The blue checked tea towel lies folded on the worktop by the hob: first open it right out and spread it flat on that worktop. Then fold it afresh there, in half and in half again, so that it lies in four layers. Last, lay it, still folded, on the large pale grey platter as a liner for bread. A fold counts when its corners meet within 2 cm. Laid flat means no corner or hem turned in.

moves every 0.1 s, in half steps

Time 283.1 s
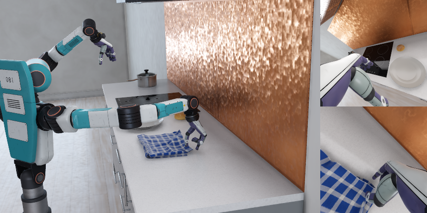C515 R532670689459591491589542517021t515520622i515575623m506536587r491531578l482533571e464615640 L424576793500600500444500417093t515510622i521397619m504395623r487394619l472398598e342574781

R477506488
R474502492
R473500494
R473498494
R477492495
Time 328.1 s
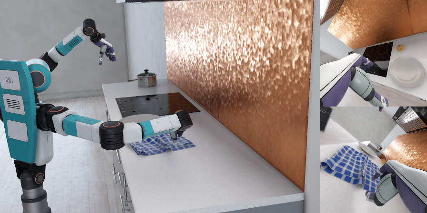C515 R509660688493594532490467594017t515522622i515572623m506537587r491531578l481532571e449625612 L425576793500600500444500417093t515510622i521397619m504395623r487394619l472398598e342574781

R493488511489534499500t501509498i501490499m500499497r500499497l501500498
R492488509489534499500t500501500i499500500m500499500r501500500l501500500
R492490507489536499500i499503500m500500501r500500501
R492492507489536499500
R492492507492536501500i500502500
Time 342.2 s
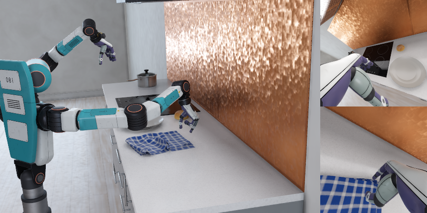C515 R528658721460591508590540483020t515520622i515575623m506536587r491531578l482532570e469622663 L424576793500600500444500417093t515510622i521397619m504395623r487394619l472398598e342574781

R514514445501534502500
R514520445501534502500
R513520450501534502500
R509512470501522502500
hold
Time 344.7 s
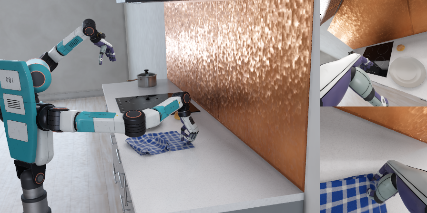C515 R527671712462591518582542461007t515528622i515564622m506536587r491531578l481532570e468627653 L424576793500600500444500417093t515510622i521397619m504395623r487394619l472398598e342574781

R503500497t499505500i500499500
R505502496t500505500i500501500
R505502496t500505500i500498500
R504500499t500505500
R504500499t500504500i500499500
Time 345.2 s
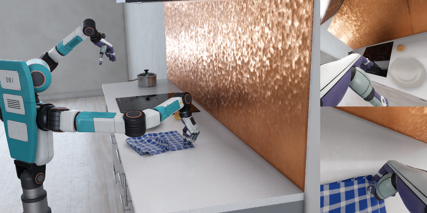C515 R528671712462591518582542461000t515536622i516562622m506536586r491531578l481532570e468627654 L424576793500600500444500417093t515510622i521397619m504395623r487394619l472398598e342574781

Rt500505500i500498500
Rt500505500i501496499
Rt500505500i501495499
Rt499505499
Rt499506499i499505501
Ri499502500
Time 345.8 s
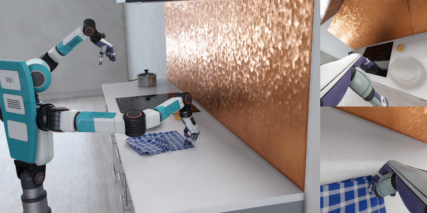C515 R528672712462591518582542461000t516541623i516560622m506537587r491531578l481532571e468627654 L424576793500600500444500417093t515510622i521397619m504395623r487394619l472398598e342574781

Rt499506499i500498499
Rt499507499i500498500m500499500
Ri499505501
hold
Rt499501498i500498499
Rt499493498i500498500
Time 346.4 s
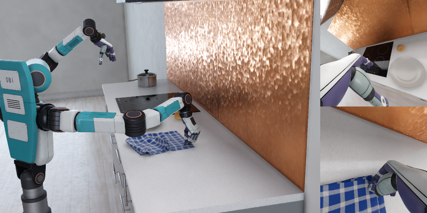C515 R528672712462591518582542461000t516541623i516560622m506538587r491531578l481532570e468627654 L424576793500600500444500417093t515510622i521397619m504395623r487394619l472398598e342574781

R499498498t499490498i500502500
Rt499490499i499505501
R500498500t500494500
hold
hold
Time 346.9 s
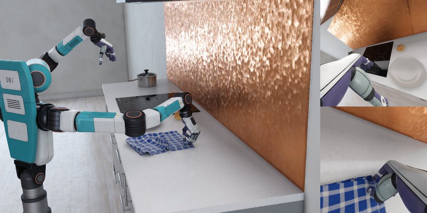C515 R528671712462591518582542461005t515530622i515564623m506536587r491531578l481532570e468627654 L424576793500600500444500417093t515510622i521397619m504395623r487394619l472398598e342574781

Rt500503500i500499500
Rt500506500i501496499
Ri501495499
Rt500505500i500499500
Rt500504500i499503501
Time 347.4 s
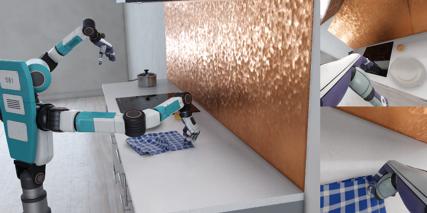C515 R528671712462591518582542461000t515537622i516561622m506536587r491531578l481532570e468627654 L424576793500600500445500417093t515510622i521397619m504395623r487394619l472398598e342574781

Rt500504500
Rt500504500i500498500
Rt500505500i501496499
Rt500505499i501495499
Rt500506499
R500498500i499504501
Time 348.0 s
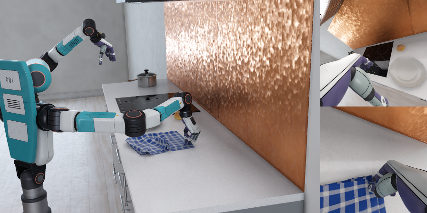C515 R528671712462591518582542461000t516541623i517558621m506537587r491531578l481532570e468627654 L424576793500600500444500417093t515510622i521397619m504395623r487394619l472398598e342574781

Rt499505499
Rt499506499i499502500
Ri500496499
Rt499507499i500499500
Ri499503501
Ri499503500
Ri500498500
Rt499506498i500500501
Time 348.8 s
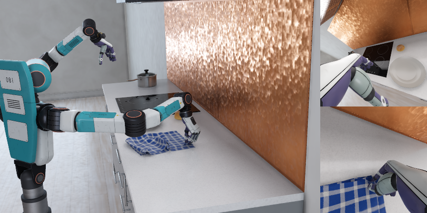C515 R529671712462591518582542461000t516542624i516562622m506538588r491531578l481532571e468627654 L424576793500600500444500417093t515510622i521397619m504395623r487394619l472398598e342574781

Ri500502500
Ri500499500
Ri501496499
hold
Rt498502498i500497499
Ri499505501
hold
R497500499t498501499
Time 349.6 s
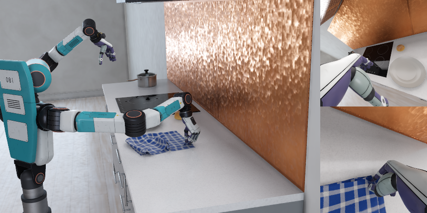C515 R528671712462591518582542461000t517542623i516563622m506537588r491531578l481532571e468627654 L424576793500600500444500417093t515510622i521397619m504395623r487394619l472398598e342574781

R496500499t498494500i500498500
Rt499489499i499500500
R498498501t499487499i500504500
Ri499505501
hold
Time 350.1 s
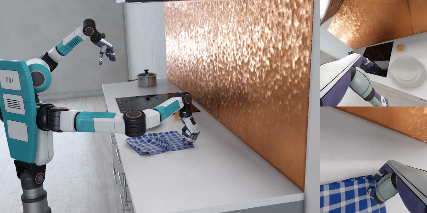C515 R528671712462591518582542461008t515529622i515567623m506536587r491531578l481532571e468627654 L424576793500600500444500417093t515510622i521397619m504395623r487394619l472398598e342574781

hold
Rt500502500
Rt500505500i501496499
Ri501494499
Rt500504500i501497500
Rt500504500i500502500 L497498499
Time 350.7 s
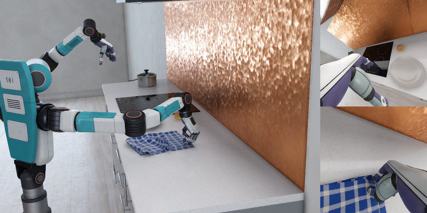C515 R528671712462591518582542461001t515533622i516563622m506536587r491531578l481532570e468627653 L425576793500600500444500417093t515510622i521397619m504395623r487394619l472398598e342574781

Ri500501500
Rt500503500i500498499 L499500503
Rt500503500i500498500
Rt499504500i499502500
hold
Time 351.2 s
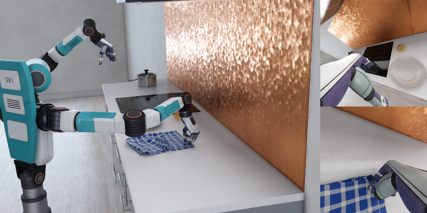C515 R528671712462591518582542461000t515538622i515564622m506536587r491531578l481532570e468627654 L424576793500600500444500417093t515510622i521397619m504395623r487394619l472398598e342574781

Rt500504500i500499500
R499500496t500504500i501496499
Rt500504500i501495499
Rt500505500i500499500
Ri499504501
Rt500506499i500503501
Rt499507499i500498500
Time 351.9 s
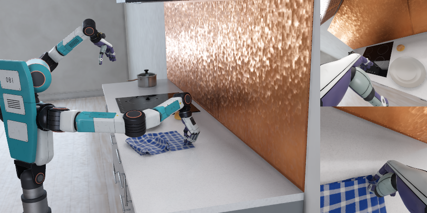C515 R528672712462591518582542461000t515540623i516563622m506537588r491531578l481532570e468627654 L424576793500600500444500417093t515510622i521397619m504395623r487394619l472398598e342574781

Ri500496499
Rt499507498i500495499
hold
Ri500499500
Ri500497499
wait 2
Ri500501500
Rt499503498i499507501
hold
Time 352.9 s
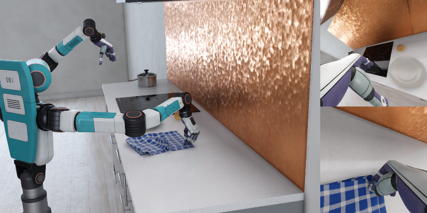C515 R528672712462591518582542461000t516542623i516561622m506538588r491531578l481532571e468627654 L424576793500600500444500417093t515510622i521397619m504395623r487394619l472398598e342574781

Ri499506501
R499498498t499502499i499507501
Rt501512495i501496500m500498498r500500498l501500499
R499498498t499502499i500505501m500499499r499500500l501501500
Rt499504500i500501500r500500501 L501500502
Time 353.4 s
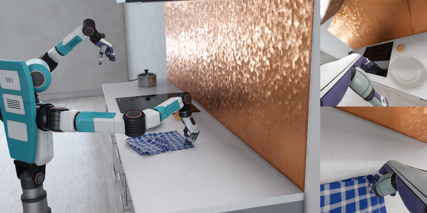C515 R528671712462591518582542461000t517543622i516566623m506537587r491531578l482532570e468627654 L424576793500600500444500417093t515510622i521397619m504395623r487394619l472398598e342574781

Ri500499500r500500501 L500500500
R499498498 L499498498
Rt499505499i500498500r500500499
Ri500497499
Ri500495499
Ri500499500
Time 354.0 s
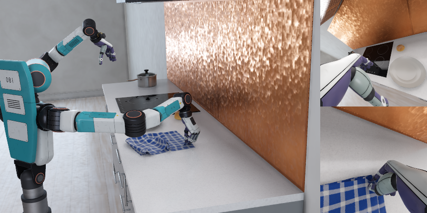C515 R528671712462591518582542461000t517543624i516560622m506538588r491531578l482532570e468627654 L425576793500600500444500417093t515510622i521397619m504395623r487394619l472398598e342574781

Ri500503500
Ri500502500
Ri500497499
Rt499502498i500499500
Ri499503501
Rt498502499
Rt498501499i500499500
Ri501496499
Rt499501499i501495499
Rt498500499
Ri499504501
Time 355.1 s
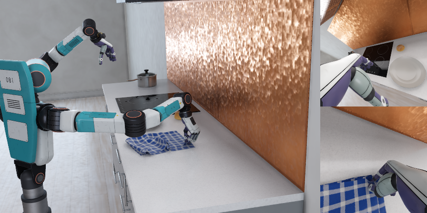C515 R528671712462591518582542461000t516542622i516559622m506537587r491531578l482532570e468627654 L425576793500600500444500417093t515510622i521397619m504395623r487394619l472398598e342574781

hold
Rt499500500i499503501
Ri500497500
Rt499500500i501496499
Rt499500500i501495499
hold
Ri499504501
Ri499504501
Ri500499500
hold
Rt499494500i500499500
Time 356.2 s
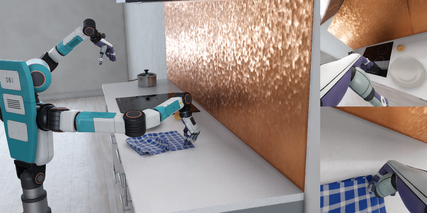C515 R528671712462591518582542461000t516540622i516559622m506537587r491531578l482532570e468627654 L425576793500600500444500417093t515510622i521397619m504395623r487394619l472398598e342574781

Rt499491500i499505501
Rt499490499i499507501
hold
Rt500496500
hold
